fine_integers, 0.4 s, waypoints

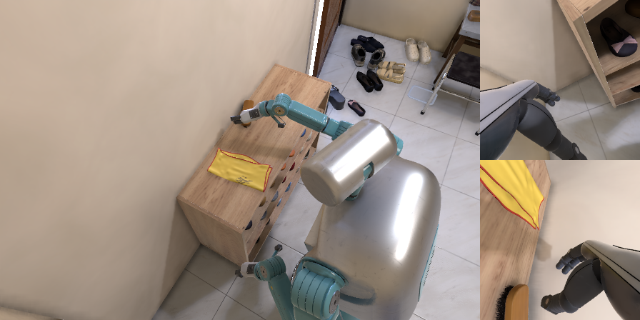R 697 -333 719, 61 -30 -73, 56 82 13, 54, tips 15 13 125, 21 82 126, 4 83 125. L 342 191 543, -19 -7 -98, -92 -33 20, 96, tips 15 12 123, 21 -106 124, 4 -106 125. Camera 169 425 1853, 32 -42 -85, -86 -51 -7
69720,-33252,71889,7718,22685,-1268,5445,1533,1300,12457,2092,8214,12569,389,8277,12512,34166,19113,54340,24268,-17079,-1745,9600,1517,1196,12310,2121,-10564,12425,411,-10617,12530

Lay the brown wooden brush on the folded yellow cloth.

70473,-37638,70382,11033,21092,-2077,5717,1542,1121,12456,2090,8321,12568,389,8352,12509,34166,19118,54334,24261,-17114,-1768,9600,1517,1196,12310,2121,-10564,12425,411,-10617,12530
